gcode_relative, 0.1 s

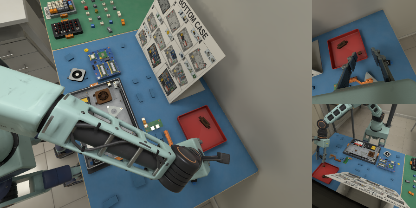R 662 -334 68, 54 -7 -84, -15 -99 -1, 53. Camera 451 -280 632, 24 30 -92, 89 -45 8

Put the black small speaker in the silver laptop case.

G91 G1 X-18.9 Y-17.1 Z-2.3 A0.1 B-0.2 C-3.3 S53.3
